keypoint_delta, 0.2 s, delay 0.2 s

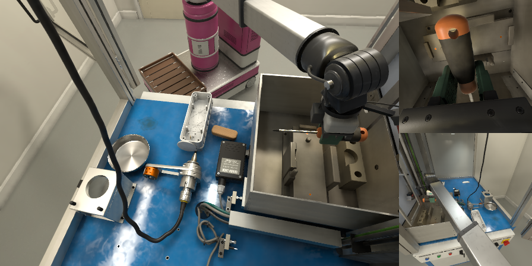R 263 472 272, 15 99 -3, -20 0 -98, 31. Camera 697, -8 85 52, 100 9 0

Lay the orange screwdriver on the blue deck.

R486500507494501469507501529
